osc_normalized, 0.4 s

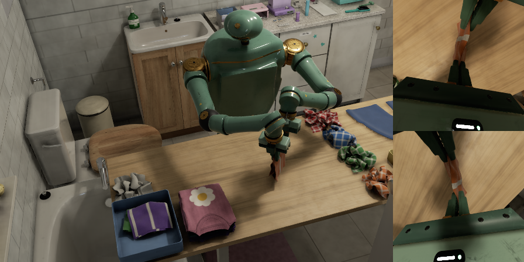R 583 -46 141, -13 15 -98, 70 71 2, 4. L 520 14 139, 19 -17 -97, -70 -72 -1, 4. Base. Camera 1690 -587 1243, -77 16 -62, 26 96 -7

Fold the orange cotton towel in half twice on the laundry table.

[0.064, -0.133, 0.017, 0.027, -0.050, -0.382, 0.92, 0.153, -0.058, 0.013, 0.026, -0.042, -0.378, 0.93, 0.000, 0.000, 0.000]
